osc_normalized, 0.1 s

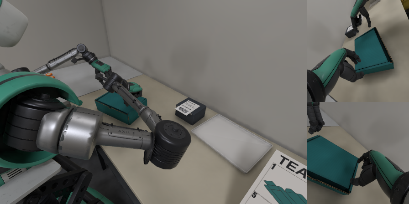R 488 -109 125, 19 12 -97, 98 -3 19, 40, tips 15 8 124, 15 82 125, 6 43 74, -10 40 66, -21 39 59. L 540 120 133, 3 -7 -100, -21 97 -7, 34, tips 15 -22 125, 24 -71 125, 6 -72 126, -10 -40 66, -21 -39 60. Base. Camera -36 -558 576, 70 43 -57, 51 -86 -2

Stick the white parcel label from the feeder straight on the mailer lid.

[0.038, -0.132, -0.025, -0.004, -0.106, -0.028, 0.49, 0.000, 0.016, 0.000, 0.000, -0.024, 0.000, 0.000, 0.000, 0.000, 0.000, 0.000, 0.000, 0.000, 0.000, 0.000, 0.041, -0.117, -0.008, 0.033, 0.020, -0.094, 0.29, 0.000, 0.000, 0.000, 0.000, 0.000, 0.000, 0.000, 0.000, 0.000, 0.000, 0.000, 0.000, 0.000, 0.000, 0.000, 0.000, 0.000, 0.000]
